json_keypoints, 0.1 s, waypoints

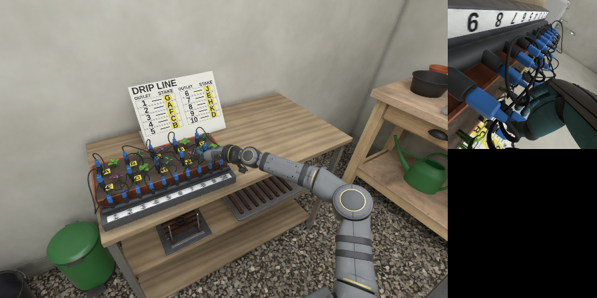R 708 82 969, 96 -3 -27, 3 100 -1, 19, tips 12 23 105, 18 55 105, 3 55 105. Base. Camera 26 306 1544, 71 -32 -63, -40 -92 0
{"arm": {"points": [592.3, 86.2, 1001.6, 707.2, 62.7, 969.6, 708.5, 102.0, 969.3], "thumb": [12.4, 23.3, 104.8], "index": [17.7, 54.9, 105.2], "middle": [3.2, 55.4, 105.3]}, "base": [0.0, 0.0, 0.000]}

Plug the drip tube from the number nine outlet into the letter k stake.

{"arm": {"points": [558.7, 85.8, 1028.4, 673.9, 62.7, 996.8, 674.8, 102.9, 996.4], "thumb": [12.6, 23.4, 104.9], "index": [18.2, 55.2, 105.3], "middle": [3.2, 55.7, 105.4]}, "base": [0.7, 0.1, 0.000]}
